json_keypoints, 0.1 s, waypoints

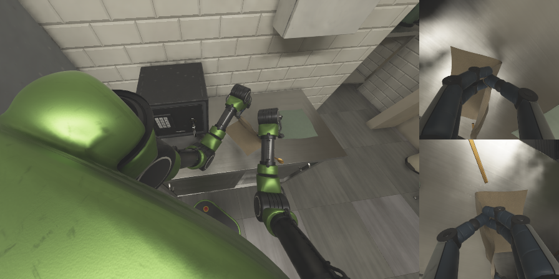R 599 56 997, -1 0 -100, -96 29 1, 0, tips 0 -8 142, 12 -2 144, -12 0 145. L 659 250 995, 0 8 -100, 99 -13 -1, 0, tips 0 1 139, 12 -3 144, -12 -6 144. Camera 89 42 1670, 41 31 -86, 61 -80 0
{"right": {"points": [599.8, 55.8, 1117.4, 608.8, 53.2, 997.3, 589.7, 59.1, 997.5], "thumb": [0.0, -8.5, 142.5], "index": [11.5, -2.1, 144.3], "middle": [-11.5, -0.2, 144.9]}, "left": {"points": [658.7, 240.7, 1114.9, 669.2, 248.4, 995.2, 649.4, 251.1, 995.3], "thumb": [0.0, 1.2, 139.4], "index": [11.5, -3.5, 143.8], "middle": [-11.5, -6.1, 144.0]}}

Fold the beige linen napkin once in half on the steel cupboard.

{"right": {"points": [560.7, 66.4, 1083.8, 570.7, 63.3, 963.8, 551.5, 69.0, 963.7], "thumb": [0.0, 16.1, 127.6], "index": [11.5, -21.7, 132.1], "middle": [-11.5, -21.0, 132.3]}, "left": {"points": [622.5, 251.4, 1082.1, 632.9, 260.2, 962.5, 613.1, 263.1, 962.6], "thumb": [0.0, -15.9, 128.6], "index": [11.5, 12.9, 134.4], "middle": [-11.5, 11.5, 134.6]}}
